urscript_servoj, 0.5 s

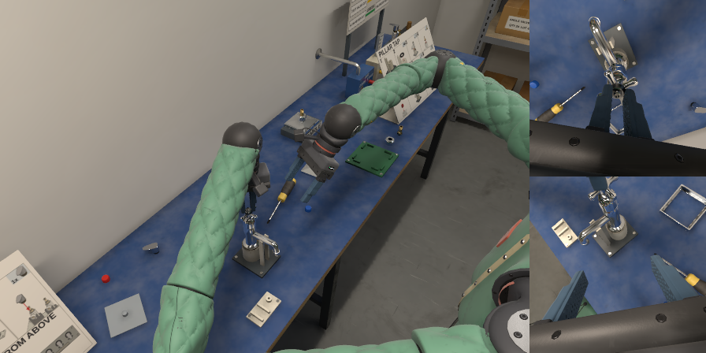R joints 84 44 -81 129 -105 64 -153, 633 7 218, 27 50 -82, 88 -48 -1, 80. L joints 75 40 -65 114 84 -109 -149, 702 133 211, 0 1 -100, 63 77 1, 15. Torso joints 645. Base. Camera 232 652 965, 45 -57 -68, -80 -60 -3
servoj([1.4696, 0.7610, -1.4138, 2.2531, -1.8395, 1.1256, -2.6762]) # right
rq_move(69) # right
servoj([1.3036, 0.7005, -1.1377, 1.9822, 1.4693, -1.8953, -2.6074]) # left
rq_move(221) # left
set_torso([0.645])
set_base([0.000, 0.000, 0.0000])

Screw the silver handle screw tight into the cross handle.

servoj([1.2783, 0.6916, -1.1049, 1.9823, 1.4576, -1.9170, -1.8588]) # left
set_base([0.000, 0.000, -0.0001])
